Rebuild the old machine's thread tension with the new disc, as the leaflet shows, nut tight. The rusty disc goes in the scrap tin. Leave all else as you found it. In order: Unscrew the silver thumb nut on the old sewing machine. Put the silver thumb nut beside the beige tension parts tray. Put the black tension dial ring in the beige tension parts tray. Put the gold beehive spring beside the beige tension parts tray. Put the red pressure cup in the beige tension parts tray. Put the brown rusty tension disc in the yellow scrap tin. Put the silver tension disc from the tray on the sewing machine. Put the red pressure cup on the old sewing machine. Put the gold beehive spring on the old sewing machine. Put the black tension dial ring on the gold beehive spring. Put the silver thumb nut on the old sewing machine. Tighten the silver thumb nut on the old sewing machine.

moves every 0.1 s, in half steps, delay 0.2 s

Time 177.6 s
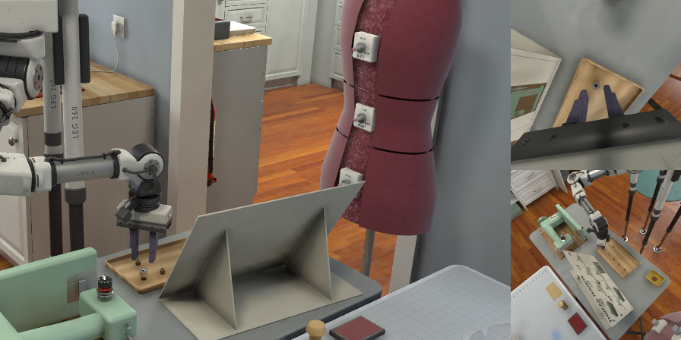C522 R449714639499600501402499518029e366650602

R499518498
R502508499
R502502499
hold
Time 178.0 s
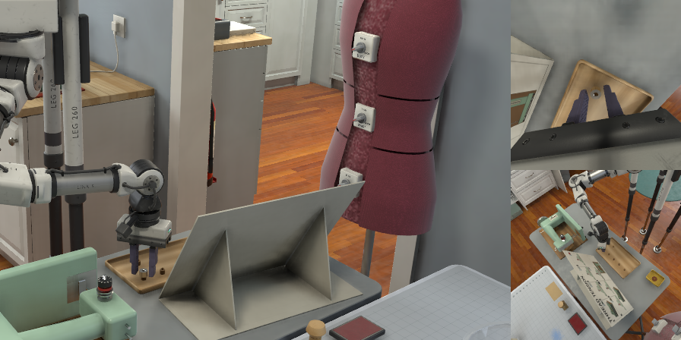C522 R449720639499600500402499518029e366653603

hold
R500500500499500498496
hold
R500500500500500500500
hold
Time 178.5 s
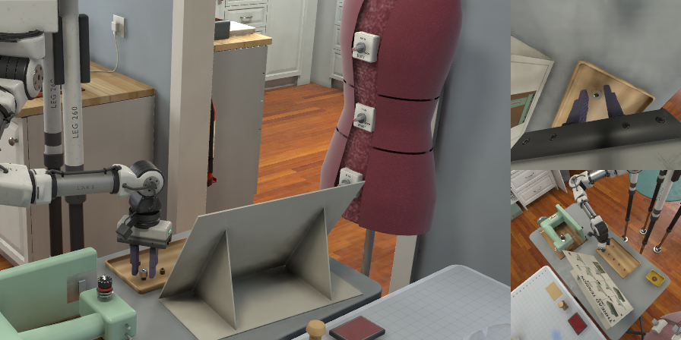C522 R449720639500600500402500518029e366653603

R500500500500500500496
hold
R500500500500500500496
hold
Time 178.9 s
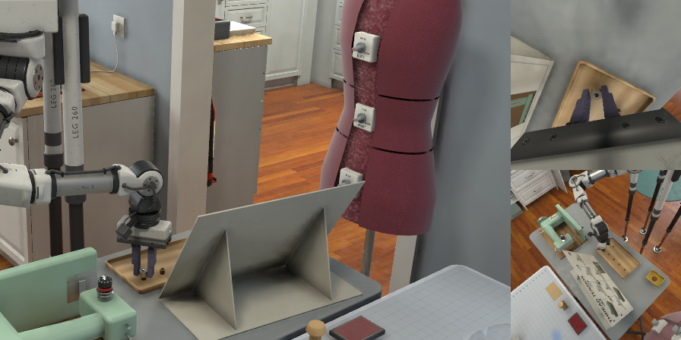C522 R449720639500600500402500518021e366653603

R500500500500500500496
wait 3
R498496501
R498492501
R500482500
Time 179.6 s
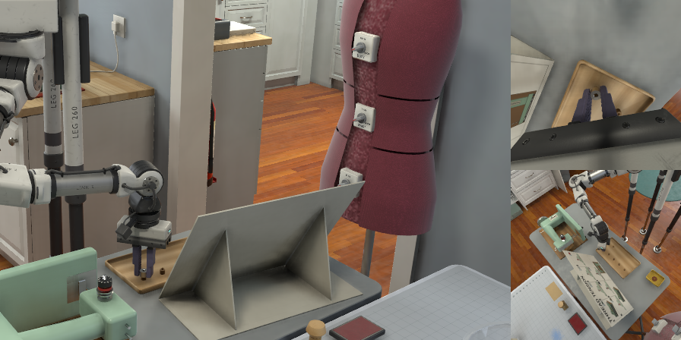C522 R449720639500600500402500518017e366653603

R500470500e505480495
R500456500
R500444500
R498430494
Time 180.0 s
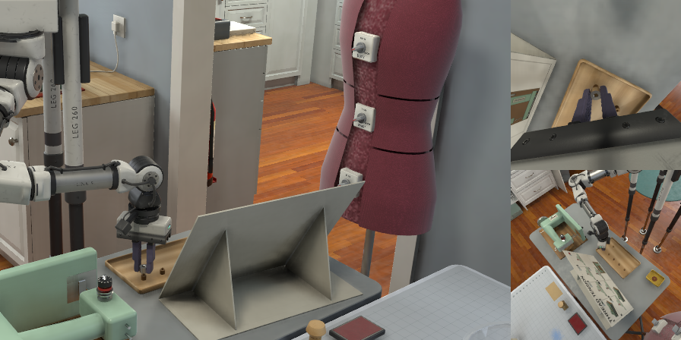C522 R449715639500600500402500518017e366649602

R498420486
R496414478
R496414470
R494414464e490450493
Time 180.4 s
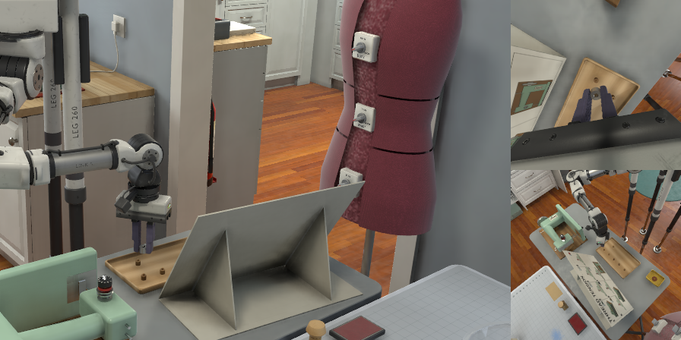C522 R448700637500600500402500518017e365642600

R495418460e483450492
R494426448
R492438436
R490456422
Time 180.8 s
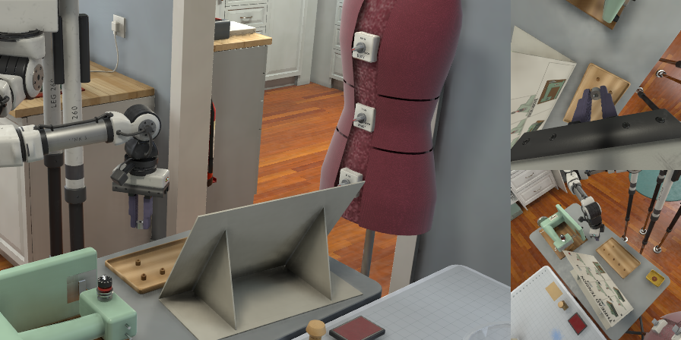C522 R447683629500600500402500518017e362633599

R490474413
R487486408
R486488406e478484502
R486488406
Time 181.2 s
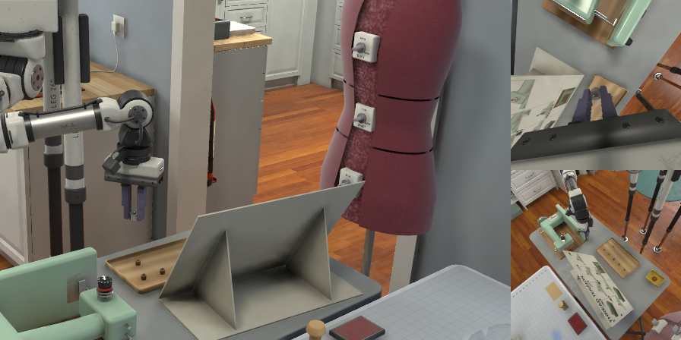C522 R445674613500600501402500518017e356630599

R484488407
R484490407
R484492407
R485500411e502492499
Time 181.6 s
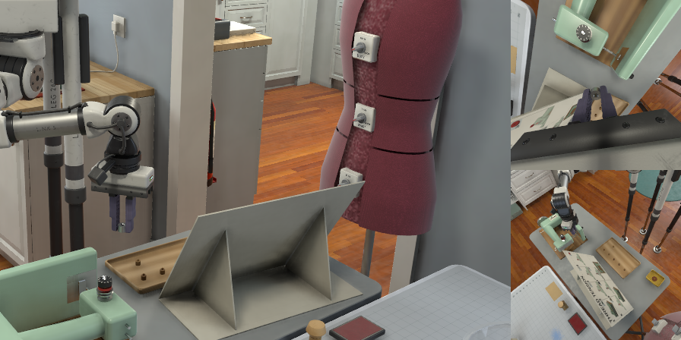C522 R442672593500600501402500518017e353627599

R488510420e504492499
R493528446
R496546472
R499546490
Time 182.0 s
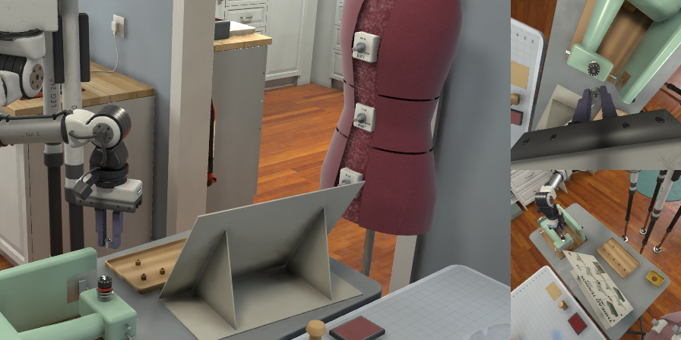C522 R440673576500600501402500518017e354627599

R499538498
R498524501
R498516501
hold
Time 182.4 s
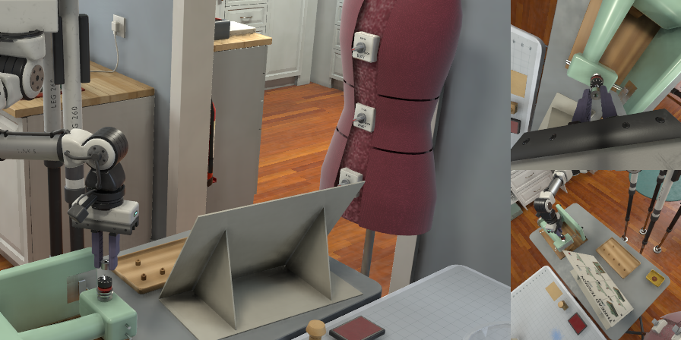C522 R440681573500600500402500518017e353631599

hold
hold
R500500500
R500502500
R499504498
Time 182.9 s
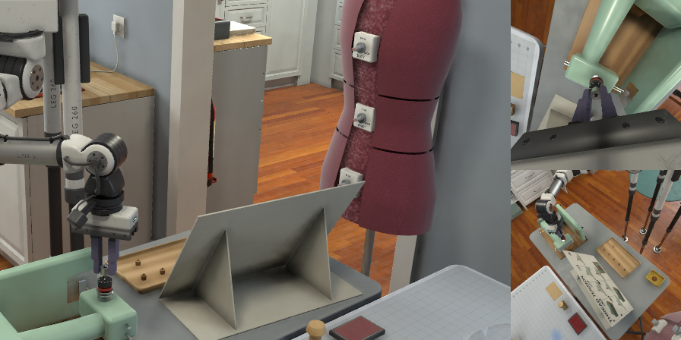C522 R439683573500600500402500518017e353632599

R498504499
R498504501
R498504501
R500504500
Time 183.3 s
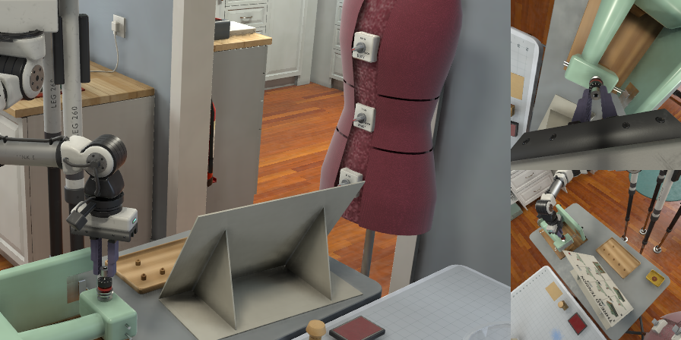C522 R439683573500600500402500518017e353632599

R500504500
R500504500
R500504500
R500504500
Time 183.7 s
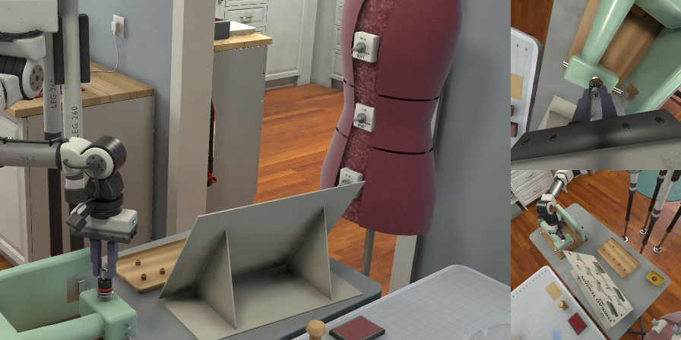C522 R439684573500600500402500518017e353633600

R500504500
R500504500
R498504501
hold
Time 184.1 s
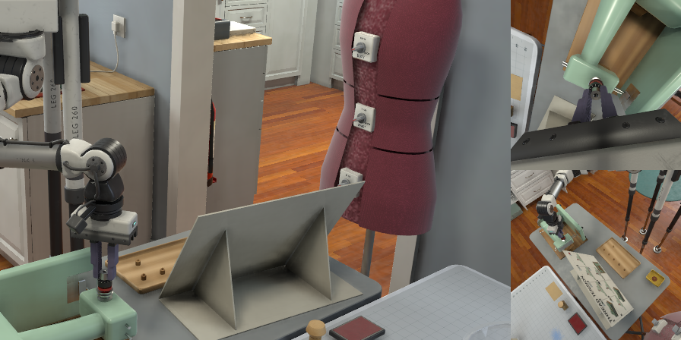C522 R439685573500600500402500518017e353633600

R500500500
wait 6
R498500501500516500500
R498502501500536500500
R498502501501558502500
R498502501501576502500
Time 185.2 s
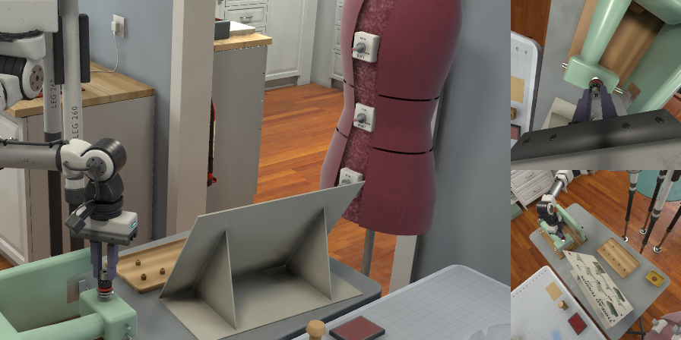C522 R439685573500600500404500529017e353634600

R498502501500588500500
R498502501500594500500
R498502501500598500500
R498502501500598500500
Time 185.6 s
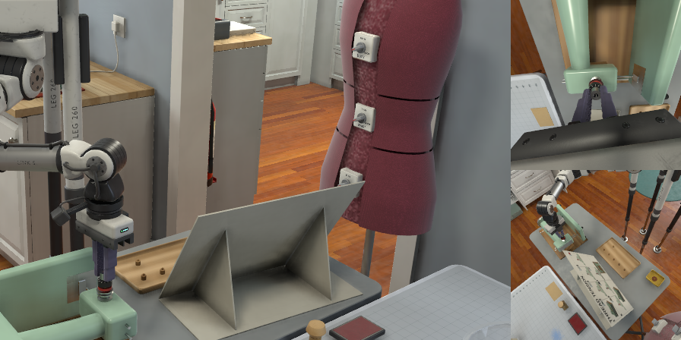C522 R439685573500600500437500578017e353637600

R498500501500598500500
R500500500502598499500
R500500500502598499500
R498502501500598500500
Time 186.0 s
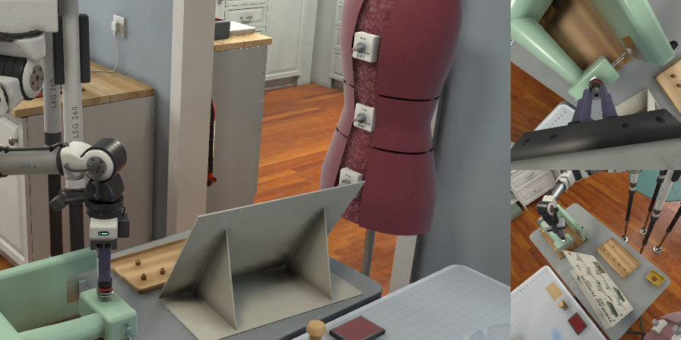C522 R439685573500600500502500600017e354641601

R498502501500596500500
R498500501500596500500
R500500500500598500500
R500502500500598500500
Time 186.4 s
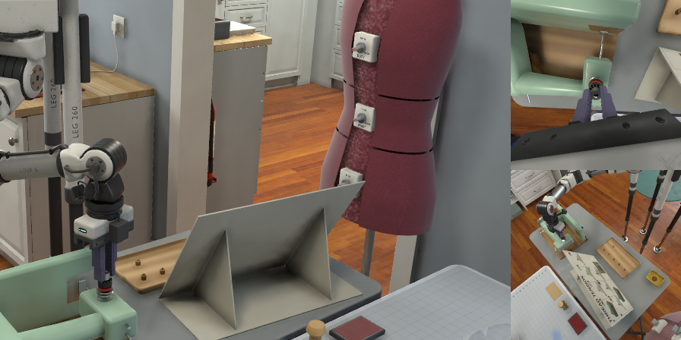C522 R439685573500600500566500575017e355646602

R500502500500596500500
R498500499500596500500
R498500499500598500500
R498502499500598500500
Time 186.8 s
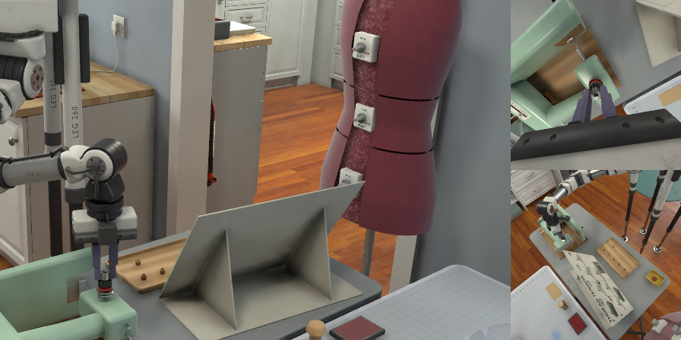C522 R439685573500600500599500515017e357652603

R498502501500596500500
R498500501500596500500
R498500499500596500500
R498500499500594500500
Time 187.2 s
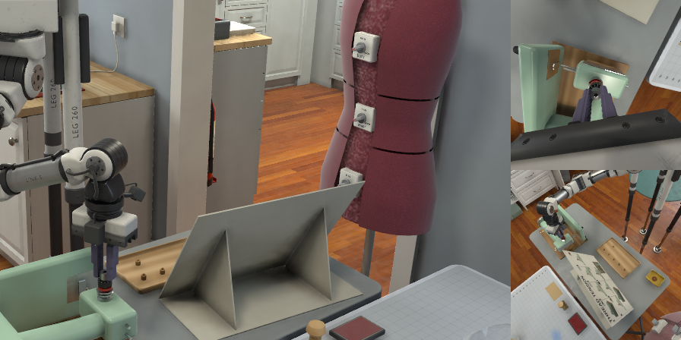C522 R439685573500600500586500448017e360657605

R498502499500584500500
R498500499500566500500
R498500501500544500500
R498500499500520500500
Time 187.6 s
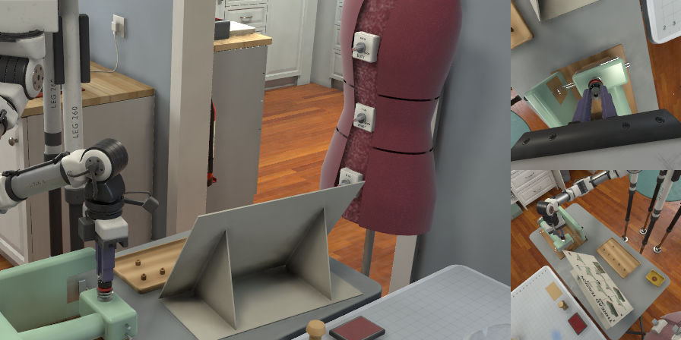C522 R439685573500600500542500409017e363662607

hold
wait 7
R500500500500500500515
R500500500500500500511
hold
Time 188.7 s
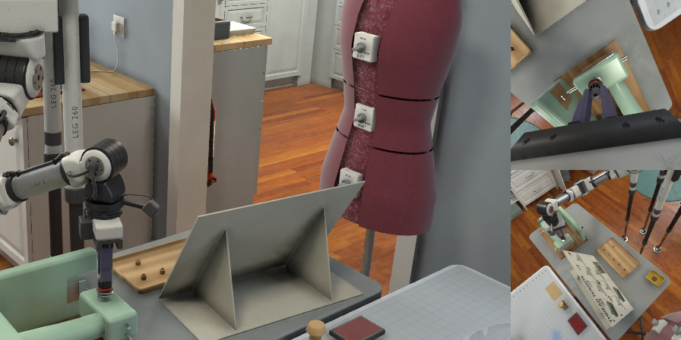C522 R439685573500600500533500406017e363662607

hold
hold
hold
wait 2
R500500500500474500500
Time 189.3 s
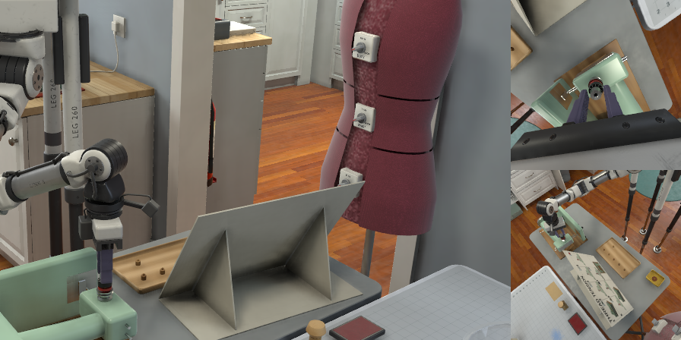C522 R439685573500600500533500406028e363662607

R500500500500426500500
R500500500500390500500
R500500500500376500500
R500500500500374500500
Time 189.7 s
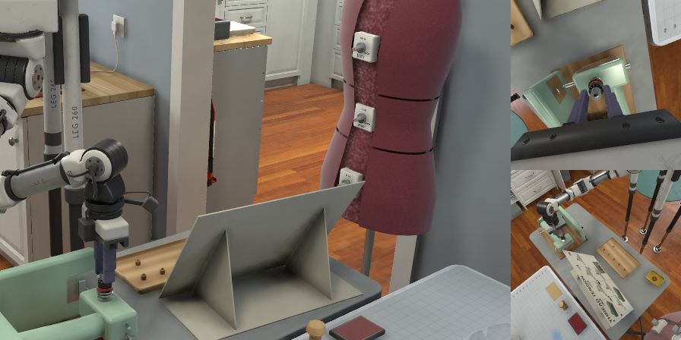C522 R439685573500600500571500430028e362660606

R500498500500374500500
R500500500500376500500
R499500498500376500500
R500500500500376500500
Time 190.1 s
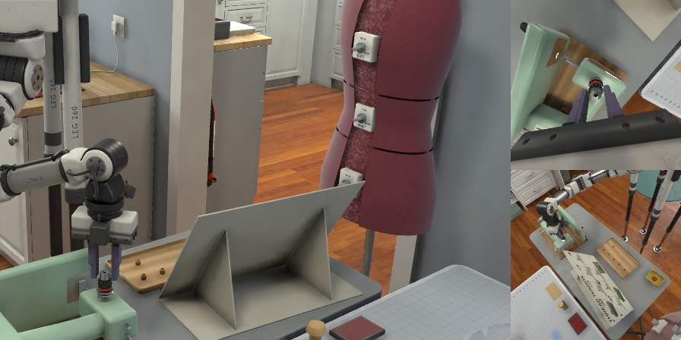C522 R439685573500600499599500512028e359655604

R500498500500376500500
R500500500501374502500
R499500498500374500500
R500500500500376500500
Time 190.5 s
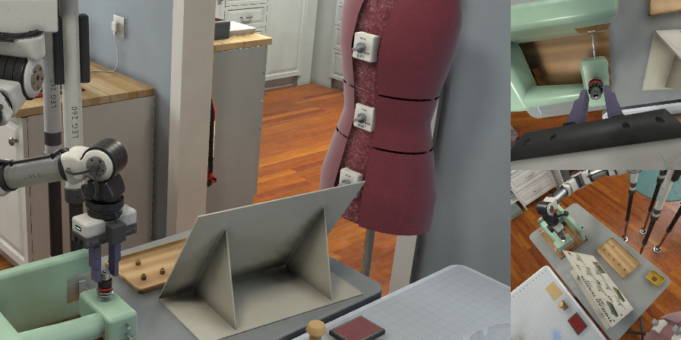C522 R439685573500600500552500585028e358651603

R500500500500376500500
R500500500500402500500
R498500501500450500500
R500500500500486500500
